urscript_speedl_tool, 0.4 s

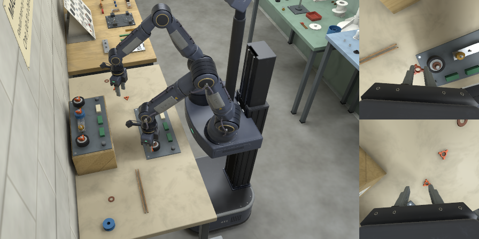R -319 1227 1421, 0 100 0, 31 0 95, 49. L -133 1221 1017, -1 100 0, 21 0 98, 24. Camera 1304, 0 71 70, 100 0 0

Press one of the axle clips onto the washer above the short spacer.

speedl(in_tool([0.189, 0.152, 0.024, 0.00, 0.00, -0.07]), a=5) # right
rq_move(142) # right
speedl(in_tool([0.005, 0.125, 0.014, -0.01, 0.00, 0.08]), a=5) # left
rq_move(254) # left
